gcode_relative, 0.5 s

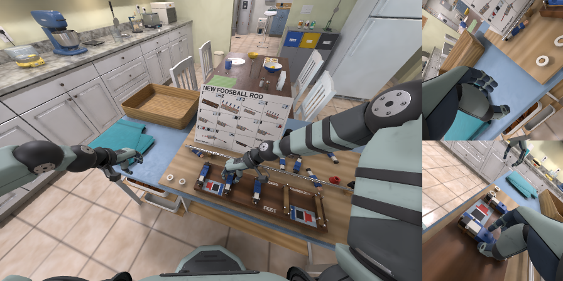R 402 -83 884, -22 12 -97, 33 94 5, 16, tips 13 20 104, 12 60 105, 6 38 53, -8 36 48. L 438 289 938, -1 0 -100, -94 35 1, 38, tips 12 -14 104, 18 -65 105, 3 -65 105, -10 -65 102. Base. Camera 134 -1 1413, 68 -2 -74, -2 -100 0

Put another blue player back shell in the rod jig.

T1 G91 G1 X19.3 Y-71.4 Z27.8 A-2.8 B-5.6 C-3.0 S21.8
T1 M100 (middle) -0.4 -0.7 7.2
T1 M100 (ring) 0.0 -1.5 5.4
T2 G91 G1 X0.0 Y0.4 Z-0.1 A0.0 B0.0 C0.0 S38.5
